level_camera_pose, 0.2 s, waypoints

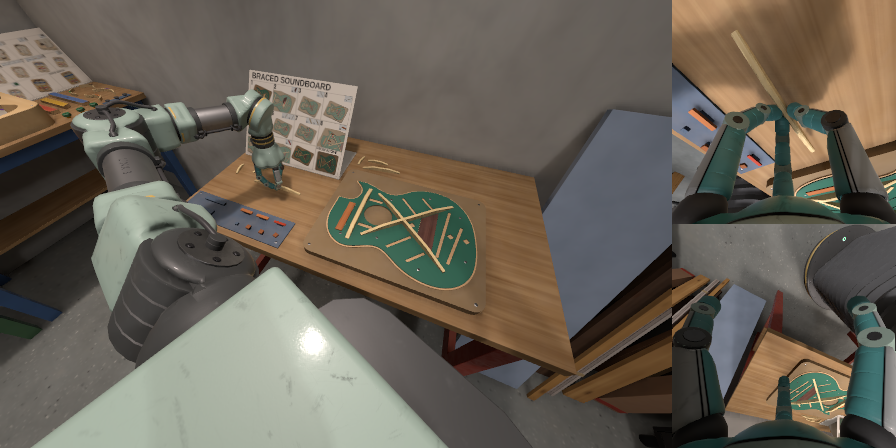R 430 310 -71, 0 100 0, -91 0 42, 142, tips 0 -82 147, 71 41 147, -71 41 147. L -201 485 577, 0 100 0, 39 0 92, 5, tips 0 13 147, 8 -6 146, -6 -6 146. Base. Head 45 50. Camera 530, 0 77 64, 100 0 0
R607577232500600500409500542142t500500500i500500500m500500500 L450621394500600500539500592005t500500500i500500500m500500500 B500500500 E500500

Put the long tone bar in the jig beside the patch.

L450620394500600500539500592000t500493496i497505498m504506497
